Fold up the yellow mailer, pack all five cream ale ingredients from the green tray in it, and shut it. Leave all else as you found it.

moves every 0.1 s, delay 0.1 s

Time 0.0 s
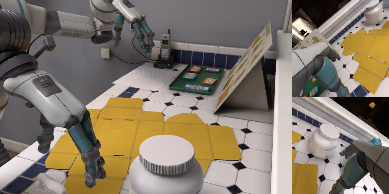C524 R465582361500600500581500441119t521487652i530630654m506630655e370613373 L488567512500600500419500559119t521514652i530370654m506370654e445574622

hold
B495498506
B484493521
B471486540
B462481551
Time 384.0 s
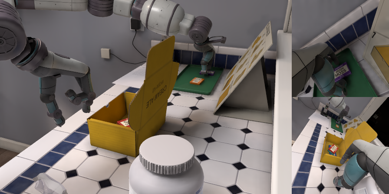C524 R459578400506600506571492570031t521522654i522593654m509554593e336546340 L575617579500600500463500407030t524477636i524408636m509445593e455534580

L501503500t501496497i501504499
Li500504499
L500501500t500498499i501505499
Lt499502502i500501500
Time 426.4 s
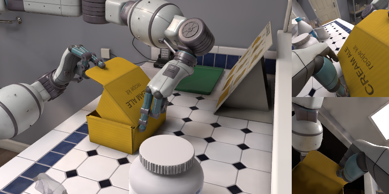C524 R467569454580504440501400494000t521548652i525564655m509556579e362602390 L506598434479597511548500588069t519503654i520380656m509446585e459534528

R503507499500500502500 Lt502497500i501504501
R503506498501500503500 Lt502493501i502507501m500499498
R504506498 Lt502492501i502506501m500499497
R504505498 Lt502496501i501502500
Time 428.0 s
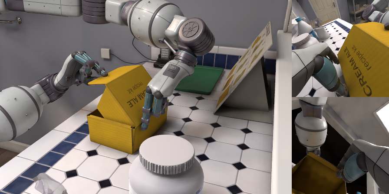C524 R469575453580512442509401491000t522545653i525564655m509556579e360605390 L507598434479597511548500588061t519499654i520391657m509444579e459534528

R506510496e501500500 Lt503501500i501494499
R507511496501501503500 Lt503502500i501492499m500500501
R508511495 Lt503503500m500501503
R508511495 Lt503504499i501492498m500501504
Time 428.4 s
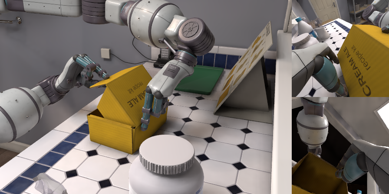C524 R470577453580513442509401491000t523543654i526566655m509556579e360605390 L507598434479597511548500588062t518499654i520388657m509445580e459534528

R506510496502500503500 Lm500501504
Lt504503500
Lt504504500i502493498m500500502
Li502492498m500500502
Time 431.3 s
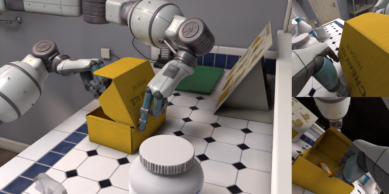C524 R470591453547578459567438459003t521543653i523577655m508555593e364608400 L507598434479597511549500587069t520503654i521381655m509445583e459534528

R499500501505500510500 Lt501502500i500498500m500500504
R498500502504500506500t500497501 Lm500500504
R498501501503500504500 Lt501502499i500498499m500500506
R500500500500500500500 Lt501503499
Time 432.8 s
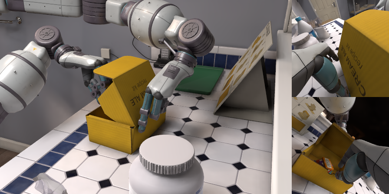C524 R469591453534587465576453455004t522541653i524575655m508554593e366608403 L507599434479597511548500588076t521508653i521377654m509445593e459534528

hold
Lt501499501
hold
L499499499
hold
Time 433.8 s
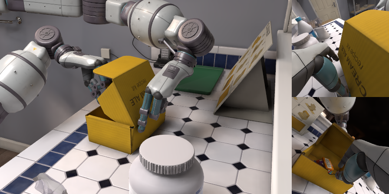C524 R469591453534587465575452455005t522540653i524576655m508554593e366608404 L506599434479597511548500588075t522507654i521377654m509445593e459534529

R472476516501500501500t500491500i499509500e509496508
R476465515502501502500t500490500i499510500e517490511 Lt501499499
R485458511502501503500t500489500i499511500e517501533 L500500501
R496453506502501505500t500490500i499510500e513516566
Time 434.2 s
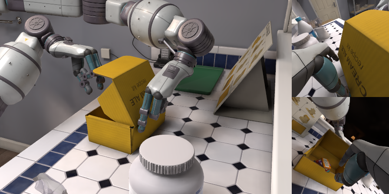C524 R460580459533588467576454454019t521530653i523586655m508554593e371607410 L506598434479597511548500588074t522506653i521377654m509445593e459534529

R504453502502500506500t500493500i499507500e512517584 Lt500501500
R515454496503501507500e520499575
R525459491503501507500e527482554
R535471485502500506500e530472521 L500501499
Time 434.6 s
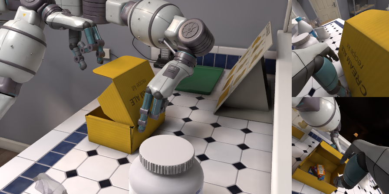C524 R464559459523593472580465451032t521522653i522594655m508554593e380608440 L506598434479597511548500588075t522506653i521377654m509445593e459534529

R543483480502500505500e528468488
R546495476502500505500e524467465 Lt500501500
R544502476502500504500e518468456
R528512484e506481461
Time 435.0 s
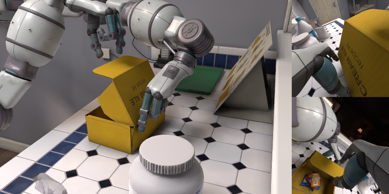C524 R482556450515596475582474450032t521522653i522595655m508554593e390594430 L506599433479597511548500588076t521507653i521377654m509445593e459534529

R509519495501500500500e496495468
R492528505e488503467
R483534509e485505464
R484531507e485508475
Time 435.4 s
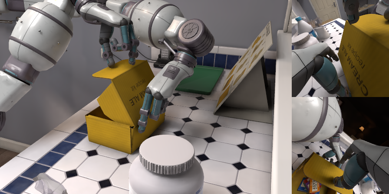C524 R482564450515596475582474450032t521522653i522595655m508554593e386593416 L506599434479597511548500588076t521507653i521377654m509445593e459534529

R490524504t500499500e488511490
R495519504e490511498
R496518503
R498515501500500500500t501500500
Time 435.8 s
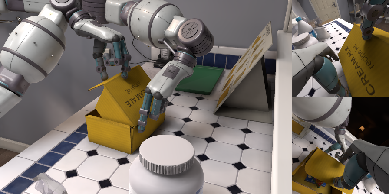C524 R478575452515596476582474450034t521521653i522595655m508554593e382598413 L506599434479597511548500588076t521507653i521377654m509445593e459534529

R501511499500500499500
R503509499500500499500i499499500
R503509499499500499500i499498500
R503509499499500498500t501502500
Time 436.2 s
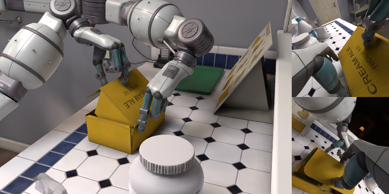C524 R478578452517595475582473450035t521520653i521596655m508554593e380600413 L506599434479597511548500588076t521507653i521377654m509445593e459534529

R503508498499500498500t501503500
R504507498499500498500
R504506498499500498500i500498499
R503505498t501504499
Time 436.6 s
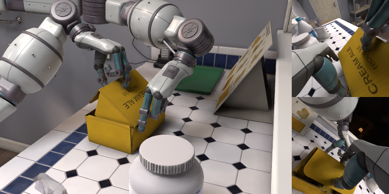C524 R479581452519594474581469450035t521519653i521595655m508554593e378601412 L506599434479597511548500588076t521507653i521377654m509445593e459534529

Rt501505499
Rt501503499
Rt500506500i500495500m500500499
R501502499m500500496
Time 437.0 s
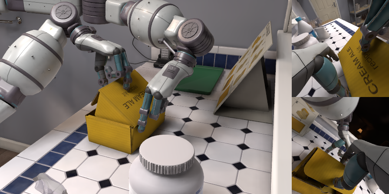C524 R480582451520594473581469450034t521520653i521595654m508554593e378602412 L506599434479597511548500588076t521507653i521377654m509445593e459534529

R501503499499500498500
R502504499498500497500t501506500i501495500m500500496
R502505499498500496500m500500496
R501506499498500496500m500500496
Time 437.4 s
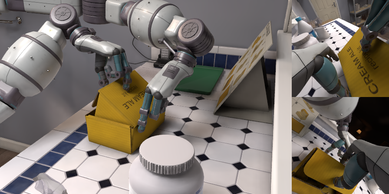C524 R480582451523593472580465451030t521522653i522592654m508554588e376602411 L506599434479597511548500588076t521507653i521377654m509445593e459534529

R501509500498499496500t500504499i500499500m500500496
R500510500498499496500t500502499m500500498
R498512501497500496500i500501500m501500500
R497512501497501495500t501501500i500501500m500500502
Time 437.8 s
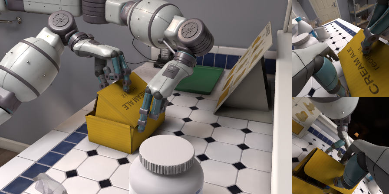C524 R479585451530590468578458453031t521522653i522592654m509554584e373605409 L506599434479597511548500588076t521507653i521377654m509445593e459534529

R497511501497500495500i500501500m500500503e491505493
R497508501498500496500t500501500m500500504
R498507501499500497500t500501500
R499507501499500497500m500500503
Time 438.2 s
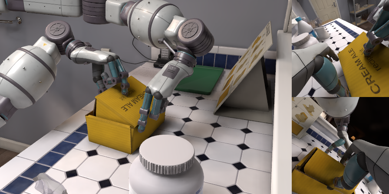C524 R478588452535587465575452454033t521521653i522594654m509554588e370607407 L506599434479597511548500588076t521507653i521377654m509445593e459534529

R499505500
Rt501503500i500498500
Rt501504500i500496500m500500498
Rt501505500m500500497
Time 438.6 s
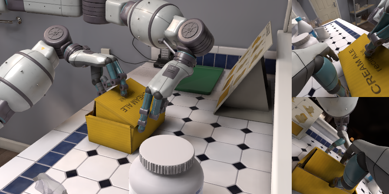C524 R478589452537586465574450455033t521521653i521594654m509554589e368608407 L506599434479597511548500588076t521507653i521377654m509445593e459534529

R501501499500500501500t501504500m500500496
R501498499503500507500t500503500i500498500
R502495499507501514500t500502500m500500499
R502493499509501517500i500499500m500500501
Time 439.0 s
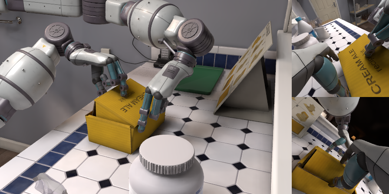C524 R478589452528591469578459452032t521521653i521594655m509554586e371607410 L506599434479597511548500588076t521507653i521377654m509445593e459534529

R501494500509500516500t500501500m500500502e518489513
R500497501506500510500t500499500i500501500m500500507
R499499501502500504500
R500500499499500499500
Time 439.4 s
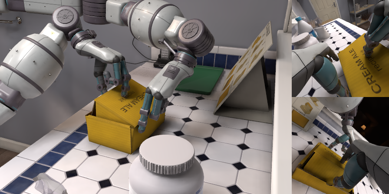C524 R477587453514596477583476449033t521522653i521596655m509554592e376604413 L506599434479597511548500588076t521507653i521377654m509445593e459534529

hold
Ri500498500
R500500500
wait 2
R500500500i500498500
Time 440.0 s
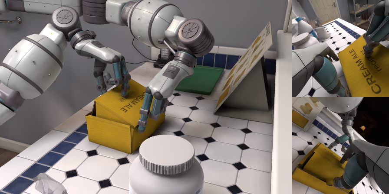C524 R477587452515596476583474450033t521521653i521595655m509554593e376604413 L506599434479597511548500588076t521507653i521377654m509445593e459534529

R500500500501500501500 L499501499
hold
R500500500500500501500 L500500499
hold
hold
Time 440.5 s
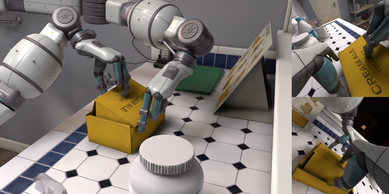C524 R477587452514596476583475450033t521521653i521595655m509554593e376604413 L506599433479597511548500588076t521507653i521377654m509445593e459534528

R496504503t500498500i500501500
R493507504t500494500i500505500
R491510505t500491500i501508500
R491511505t500489500i501511500
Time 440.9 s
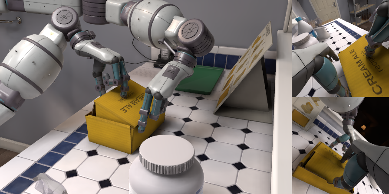C524 R476589453514596476583475450039t521518653i521600655m509554593e375605414 L506599433479597511548500588076t521507653i521377654m509445593e459534528

R491512505t500491500i501510499
R493512504i500507499
R495512502
R497511501
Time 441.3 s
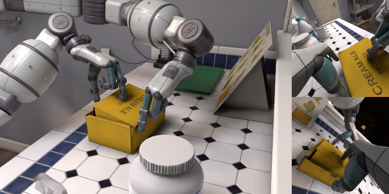C524 R472593456515596476583475450056t521508653i521613654m509554593e372609414 L506599433479597511548500588076t521507653i521377654m509445593e459534528

R498509500i500498501
R499508500i500497501
R500507500i500495501
R500505500
